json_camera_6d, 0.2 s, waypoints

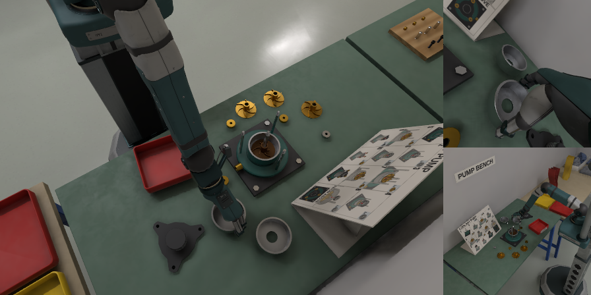R 20 189 807, -3 47 88, 60 71 -36, 92, tips 15 -8 123, 22 100 125, 4 99 125. Base. Camera 837, 0 -45 -89
{"arm": {"position": [0.020, 0.189, 0.807], "rotation": [0.799, -0.521, 0.301, 0.601, 0.714, -0.359], "gripper": 0.092, "thumb": [0.015, -0.008, 0.123], "index": [0.022, 0.100, 0.125], "middle": [0.004, 0.099, 0.125]}, "base": [0.000, 0.000, 0.000]}

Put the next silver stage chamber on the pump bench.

{"arm": {"position": [0.020, 0.190, 0.808], "rotation": [0.798, -0.523, 0.299, 0.602, 0.714, -0.357], "gripper": 0.096, "thumb": [0.015, -0.011, 0.123], "index": [0.022, 0.103, 0.124], "middle": [0.004, 0.102, 0.125]}, "base": [0.000, 0.000, 0.000]}
